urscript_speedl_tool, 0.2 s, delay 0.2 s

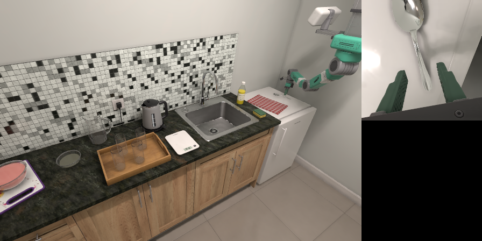R 1094 933 1859, 0 100 0, 60 0 80, 45. Base. Camera 1837, 0 57 82, 100 1 0

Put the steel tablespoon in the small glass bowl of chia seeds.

speedl(in_tool([0.007, 0.000, 0.066, -0.02, 0.01, 0.00]), a=5)
rq_move(174)
set_base([0.000, 0.000, 0.00])
